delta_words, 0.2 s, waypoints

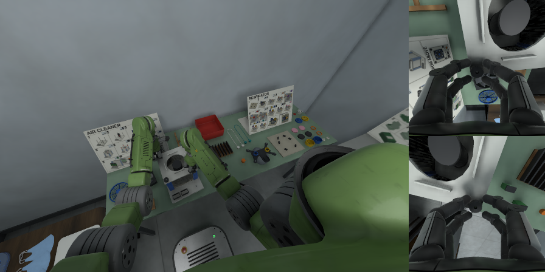R -51 711 347, 0 100 0, 73 0 68, 20, tips 19 -18 146, 18 18 146, -18 17 147, -18 -18 147. L -268 711 420, 0 100 0, 31 0 -95, 20, tips 19 18 147, 18 -18 146, -18 -18 146, -18 18 146. Base. Head -21 52. Camera 886, 0 79 62, 100 0 0

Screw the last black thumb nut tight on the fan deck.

R left 1 ccw 13 open 1t500501500i500500500m500500500r500500500 L down 1 ccw 13 open 1t500500500i500500500m500500500r500499500 B500500500 E500500
